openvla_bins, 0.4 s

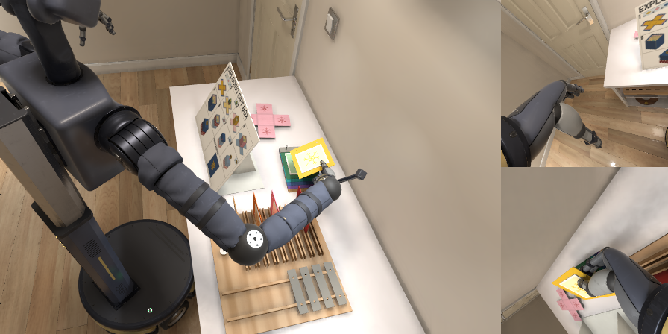R 251 -6 1147, -11 -67 73, 38 65 66, 0, tips 15 39 124, 23 52 126, 6 53 125, -10 43 55, -22 42 51. L -541 -460 1176, -6 63 78, -66 56 -50, 96, tips 15 12 123, 21 -106 124, 4 -106 125, -13 -107 122, -28 -104 102. Base. Camera 1002, 6 -63 -78

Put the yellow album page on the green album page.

122 119 144 117 104 152 0 128 128 128 128 128 128 128 128 128 128 128 128 128 128 128 128 128 128 128 128 128 255 128 128 128 128 128 128 128 128 128 128 128 128 128 128 128 128 128 128
